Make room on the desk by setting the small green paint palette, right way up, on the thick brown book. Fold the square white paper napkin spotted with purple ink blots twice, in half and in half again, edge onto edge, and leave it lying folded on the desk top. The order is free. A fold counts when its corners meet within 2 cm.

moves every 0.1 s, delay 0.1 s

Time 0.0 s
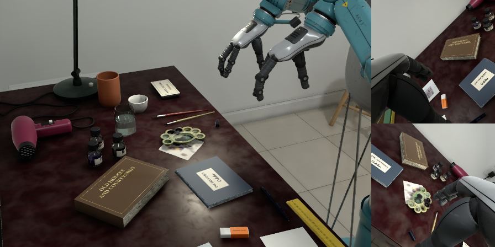C530 R543623540500600500407500463096t515488623i521606624m504606625e605591609 L554602467500600500593500536096t515512623i521394624m504394625e599580411

hold
R496502499500503500500
R491506497500508500500
R485511496500512500500
R480515495500516500500
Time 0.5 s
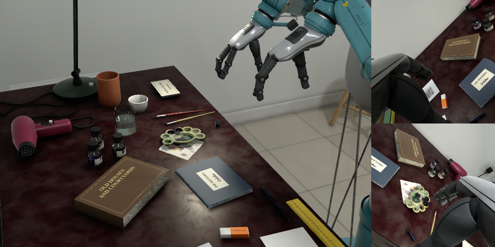C530 R540625539500600500404500473096t515488623i521606624m504606625e603595605 L554602467500600500593500536096t515512623i521394624m504394625e599580411

R478516494500518501500
R477516493500519501500
R477516493500519501500
R478516493500518500500
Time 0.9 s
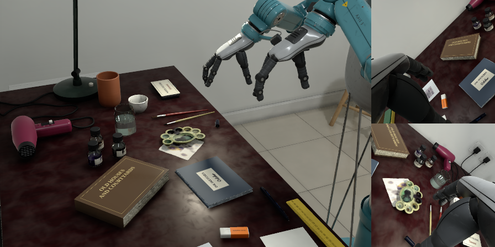C530 R530632537500600500400500500096t515488623i521606624m504606625e598605593 L554602467500600500593500536096t515512623i521394624m504394625e599580411

R478516493500518501500
R477516493501519501500
R477516494501519501500
R478516493500518501500
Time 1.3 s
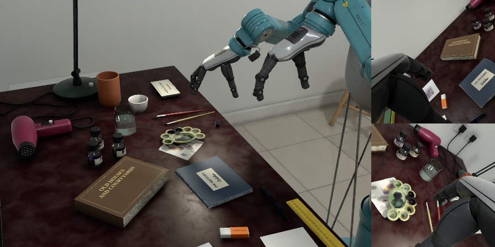C530 R520639534500600501404499527096t515488623i521606624m504606625e593611579 L554602467500600500593500536096t515512623i521394624m504394625e599580411

R478516493500518501500
R478516494500519500500
R477516494500519500500
R477516493500518501500
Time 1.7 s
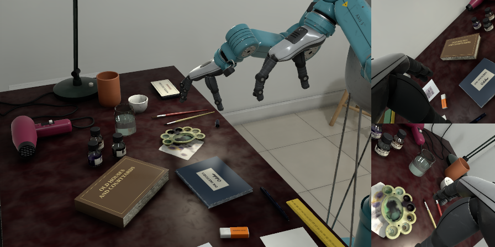C530 R511646531500600501415500552096t515488623i521606624m504606625e587613565 L554602467500600500593500536096t515512623i521394624m504394625e599580411

R478516493500518501500
R478516494500518501500
R480514494501516501500
R484511495501513501500
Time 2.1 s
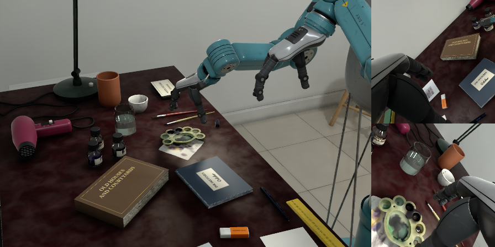C530 R502653529499600501431499572096t515488623i521606624m504606625e580612551 L554602467500600500593500536096t515512623i521394624m504394625e599580411

R490507497500508501500
R496503499
R500500500500501500500
R500500500
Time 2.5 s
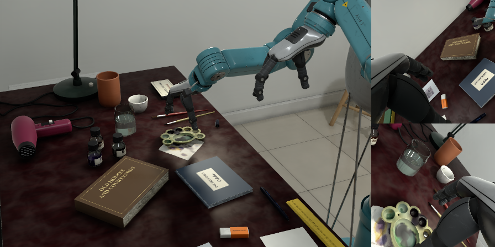C530 R499654528499600502437498577096t515488623i521606624m504606625e577610548 L554602467500600500593500536096t515512623i521394624m504394625e599580411

hold
R500500500
R500502500
R499511500
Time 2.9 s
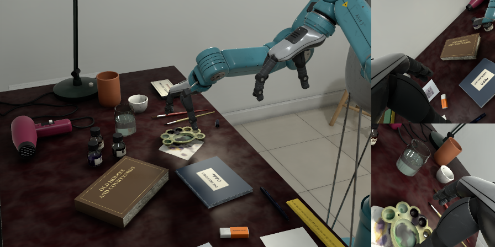C530 R499655528499600502437498577096t515488623i521606624m504606625e577610547 L554602467500600500593500536096t515512623i521394624m504394625e599580411

R499520500
R499522500499501500500
R499519500
R499516500e498499500
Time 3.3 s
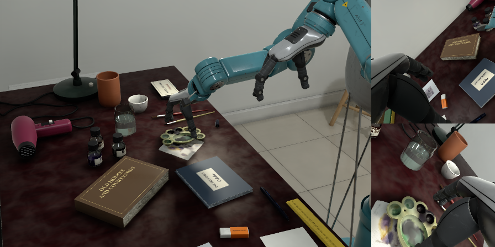C530 R498663528499600501437499578096t515488623i521606624m504606625e577610546 L554602467500600500593500536096t515512623i521394624m504394625e599580411

R500514500
R500512500
R500509499
R500505500
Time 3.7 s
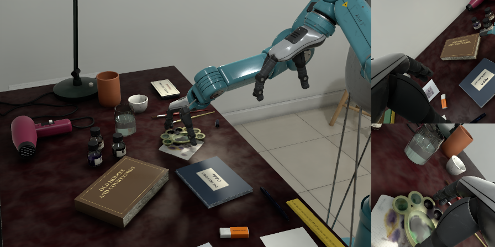C530 R498668528499600501437499578096t515488623i521606624m504606625e577610546 L554602467500600500593500536096t515512623i521394624m504394625e599580411

hold
R500500500
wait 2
Rt500506501i500494501m500494500
Rt500511501i500489501m500488500
Rt500511501i500488501m500488500
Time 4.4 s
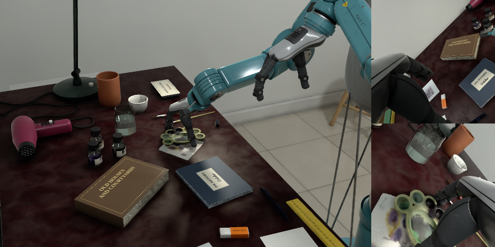C530 R498669528499600501437499578095t515492624i521601625m504603625e577610545 L554602467500600500593500536096t515512623i521394624m504394625e599580411

Rt500512500i500488500m500488500
Rt500499500i500502500m500488500
Rt500505501i500499500m500501500
Rt500511502i500494501m500503500
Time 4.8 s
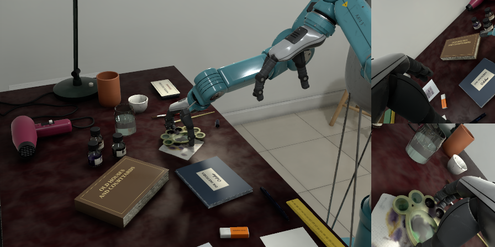C530 R498669528499600501437499578081t515496624i521596625m504588625e577610545 L554602467500600500593500536096t515512623i521394624m504394625e599580411

Rt500517501i500491501m500503500
Ri499489501m500497500
Rt501512500
Rt501512500m500495500
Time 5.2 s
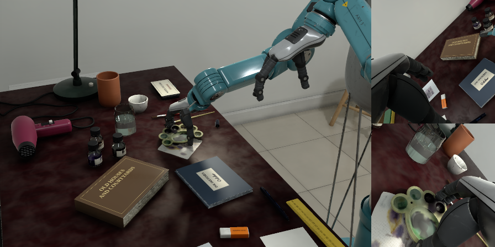C530 R498668528499600501437499578074t515503625i521593626m504592625e577610545 L554602467500600500593500536096t515512623i521394624m504394625e599580411

Ri500491500
hold
Rt501513500i500491501m500496500
hold
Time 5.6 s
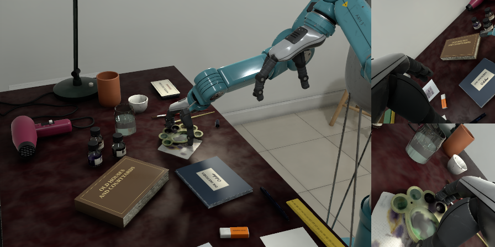C530 R498669528499600501437499578072t515503625i521591625m504590626e577610545 L554602467500600500593500536096t515512623i521394624m504394625e599580411

hold
R500490500
R499479499e497498507
R497466495e493496506
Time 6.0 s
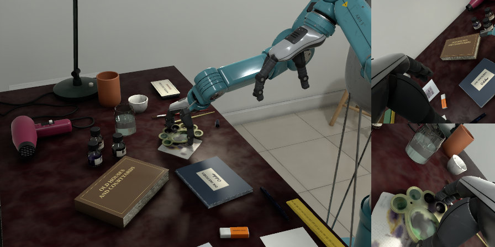C530 R498666528499600501437499578072t515503625i522592626m504590626e577610547 L554602467500600500593500536096t515512623i521394624m504394625e599580411

R494459490500498500500e490493501
R490463480500493500500e486490497
R486473473501487500500e484488493
R483486469501483500500
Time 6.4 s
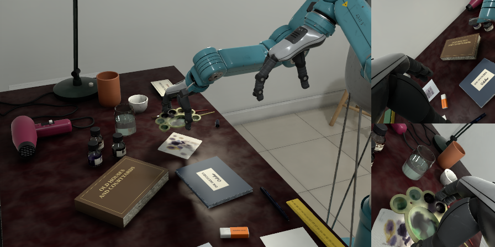C530 R496652523499600501434499575072t515503625i522592626m504590626e573607547 L554602467500600500593500536096t515512623i521394624m504394625e599580411

R483495468500481500500
R484499468500480500500
R483500469500480500500
R483500469499481500500
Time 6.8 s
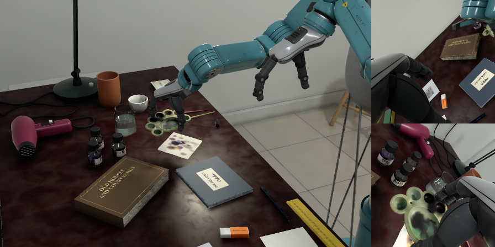C530 R489648510499600502416498555072t515503625i522592626m504590626e568603542 L554602467500600500593500536096t515512623i521394624m504394625e599580411

R484500469499481501500
R487500474499484501500
R490500480500488500500
R494499489500493500500
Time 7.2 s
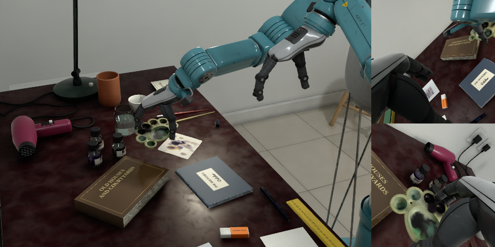C530 R482649498498600501405498531072t515503625i522592626m504589626e564598536 L554602467500600500593500536096t515512623i521394624m504394625e599580411

hold
hold
hold
hold
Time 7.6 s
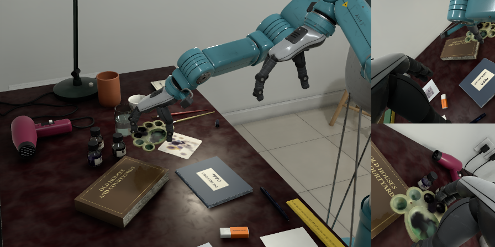C530 R481648495498600501403498525072t515503625i522592626m504589626e563597535 L554602467500600500593500536096t515512623i521394624m504394625e599580411

hold
R500500500
hold
hold
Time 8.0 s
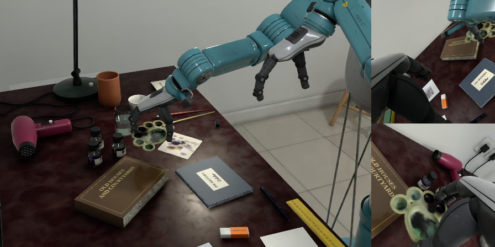C530 R481648495498600501403498525072t515503625i522592626m504589626e563597535 L554602467500600500593500536096t515512623i521394624m504394625e599580411

hold
hold
hold
hold
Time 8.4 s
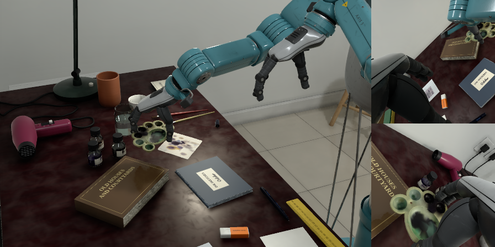C530 R481648495498600501403498525072t515503625i522592626m504589626e563597535 L554602467500600500593500536096t515512623i521394624m504394625e599580411

hold
L500501500
L500502500
Re499505503 L500505500e499504499
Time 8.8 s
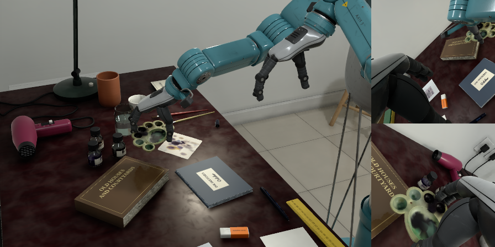C530 R481648495498600501403498525072t515503625i522592626m504589626e563597535 L554602467500600500593500536096t515512623i521394624m504394625e599580411

R500499500e498509504 L500508500e498507499
Re497512504 L500510500e497509498
Re497513504 L500511500e496509498
Re497516504 L500514500e495510497
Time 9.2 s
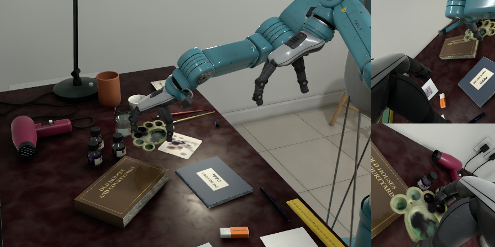C530 R481648495498600501403498525072t515503625i522592626m504589626e562601536 L554606467500600500593500536096t515512623i521394624m504394625e598584410

Re496517504 L499516500e495512497
Re495519504 L499518499e494513497
R500499500e495520503 L500519500e493514496
Re494521502 L500520500e492515496
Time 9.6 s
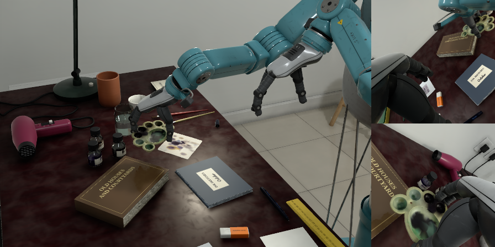C530 R481648495498600501403498525072t515503625i522592626m504589626e560609538 L554613467500600500593500536096t515512623i521394624m504394625e595589408

Re493521502 L500521500e492515496
Re492521502 L500522500e492515496
Re492520501 L500522500e491515496
Re492520501 L500522500e491515496
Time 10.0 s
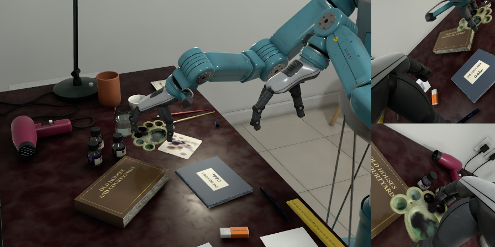C530 R481648495498600501403498525072t515503625i522592626m504589626e557618538 L554623467500600500593500536096t515512623i521394624m504394625e592596407

Re491520500 L500523500e491515496
Re491520500 L500523500500500499500e491515496
Re490519499 L500522500e490514497
Re490519499 L500520500e490514497
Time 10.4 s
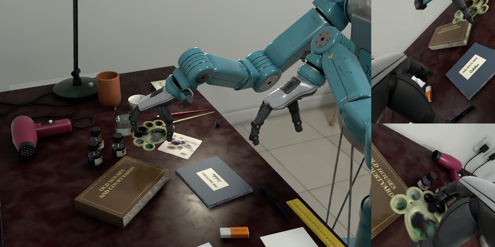C530 R481648495498600500403498525072t515503625i522592626m504589626e553627538 L554632467501600500593499536096t515512623i521394624m504394625e588602405

Re490518498 L500519500e490514498
Re490517498 L500518500e490513498
Re491515498 L500516500e491511498
R500501500e492513498 L500514500e492509498
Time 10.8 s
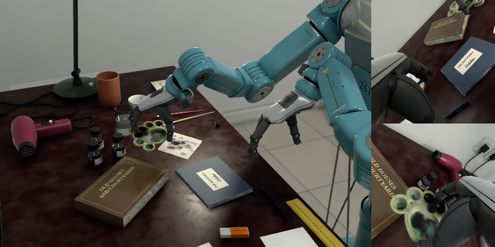C530 R481648495498600500403498525072t515503625i522592626m504589626e549634537 L554640467501600500593499536096t515512623i521394624m504394625e583607404

Re493510499 L500512501e493508499
Re495509499 L500510501e495506499
R500501500e496507499 L501508500500500500500e496505499
Re497505499 L501505500e497503499
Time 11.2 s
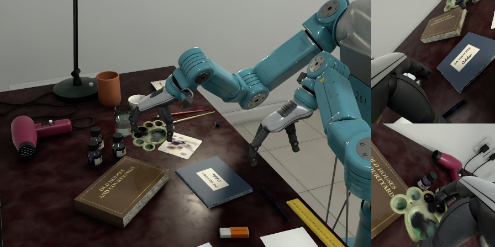C530 R481648495498600500403498525072t515503625i522592626m504589626e546637537 L554645467501600500593499536096t515512623i521394624m504394625e581610404

L500503500
hold
R500501500
hold
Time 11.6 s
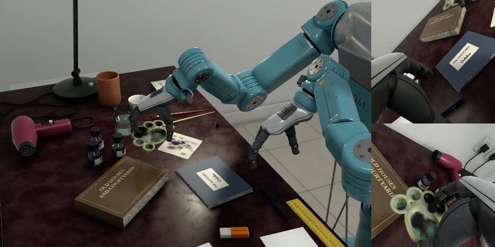C530 R481648495498600501403498525072t515503625i522592626m504589626e546638537 L554646467500600500593500536096t515512623i521394624m504394625e581610404

hold
hold
hold
hold
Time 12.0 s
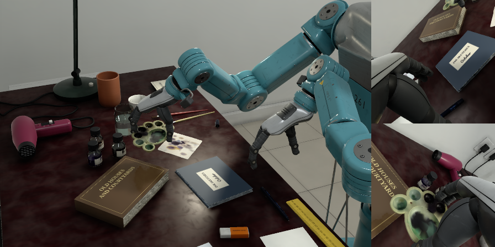C530 R481648495498600501403498525072t515503625i522592626m504589626e546638537 L554646467500600500593500536096t515512623i521394624m504394625e581610404

hold
hold
hold
hold
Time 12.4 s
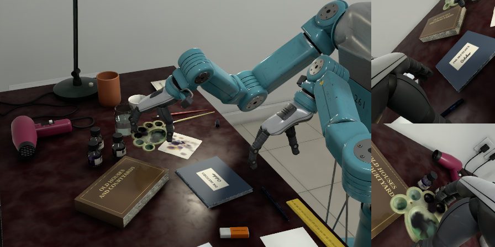C530 R481648495498600501403498525072t515503625i522592626m504589626e546638537 L554646467501600500593500536096t515512623i521394624m504394625e581610404

hold
hold
hold
hold
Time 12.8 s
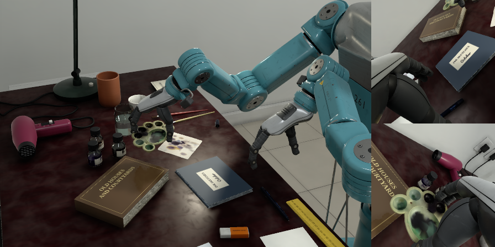C530 R481649495498600501403498525072t515503625i522592626m504589626e546638537 L554646467501600500593500536096t515512623i521394624m504394625e581610404

hold
hold
hold
hold
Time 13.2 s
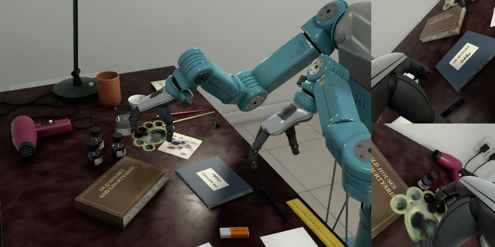C530 R481649495498600501403498525072t515503625i522592626m504589626e546638537 L554646467501600500593500536096t515512623i521394624m504394625e581610404

R494501488500498500500
R488503475500496500500e492488487
R482504463500495499500e488480480
R478505458499494499500e489476472
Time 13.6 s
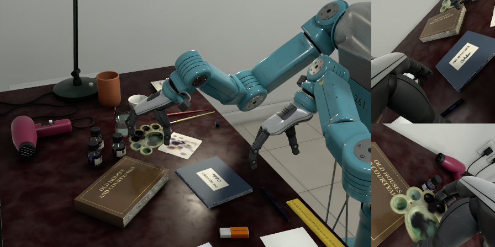C530 R478650488499600501402498522072t515503625i522592626m504589626e543633531 L554646467501600500593500536096t515512623i521394624m504394625e580611404

R478505456499494499500
R480508459499495500500
R485514470499496501500
R490519481
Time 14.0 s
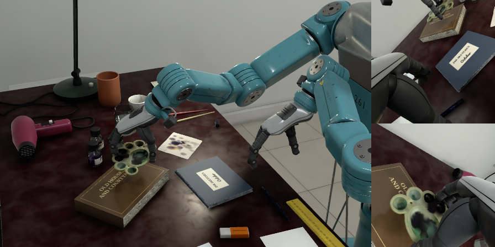C530 R469653471501600500401501514072t515503625i522592626m504589626e541624518 L554646467500600500593500536096t515512623i521394624m504394625e581610404

R495517490
R498513495
R499510498500500500500
R500508500500500500500
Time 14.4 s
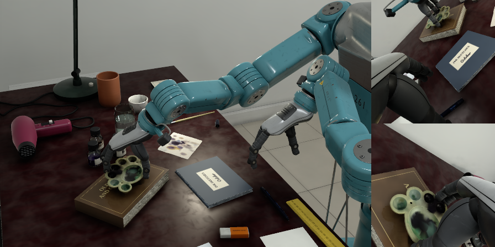C530 R467659467500600500401500513072t515503625i522592626m504589626e542623516 L554646467501600500593500536096t515512623i521394624m504394625e581611404

R500504500
hold
hold
hold
